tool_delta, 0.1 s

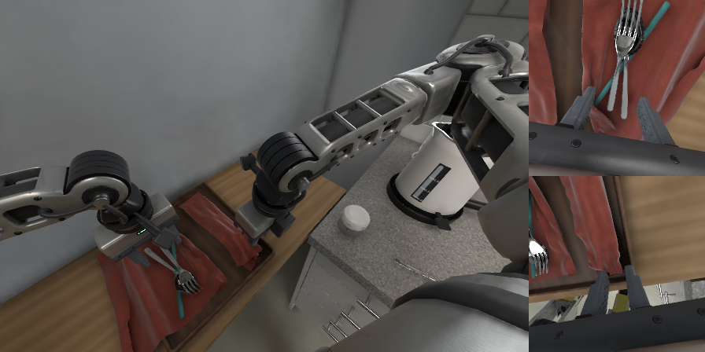R -12 370 200, -19 98 5, 70 10 71, 23. L -214 392 179, -1 100 1, -70 0 -71, 57. Base. Head -22 45. Camera 449, 0 71 71, 100 0 0

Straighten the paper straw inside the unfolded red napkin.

R500500500 L487501506500499500500 B500500500 E500500
